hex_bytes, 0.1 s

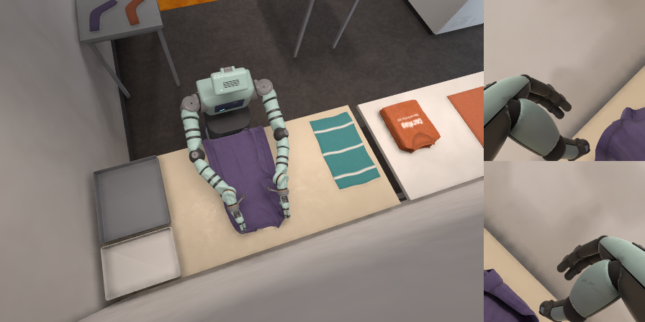R 39 1345 96, 20 83 -51, 30 -55 -78, 40, tips 12 13 104, 18 65 106, 3 65 105. L 281 1346 171, 13 83 -54, -19 55 81, 40, tips 13 -13 104, 18 -65 105, 3 -66 105. Base. Camera 1430, 2 94 34, 100 -3 0

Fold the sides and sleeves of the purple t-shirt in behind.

7F67F87BB8748068078168008008008008008008008008008028127BE7A680281C81B800800800800800800800800800800800800
